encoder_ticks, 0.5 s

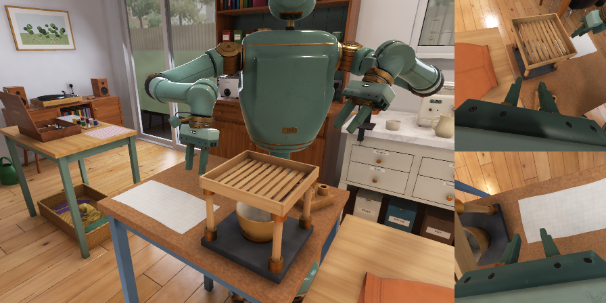R joints 60 60 -62 107 96 -110 115, 467 -352 1007, 18 -14 -97, -60 -80 0, 40. L joints 77 32 -64 97 105 -81 16, 530 40 1146, 25 -59 -77, -92 -39 0, 34. Torso joints 414. Base. Camera 1183 -274 1334, -93 2 -36, 2 100 -1
2726,2731,1343,3269,3143,799,3357,40,2919,2415,1320,3155,3243,1128,2228,34,414,0,0,2048

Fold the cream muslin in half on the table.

2668,2661,1347,3084,3147,889,3200,40,2919,2415,1320,3156,3243,1128,2228,34,414,0,0,2048
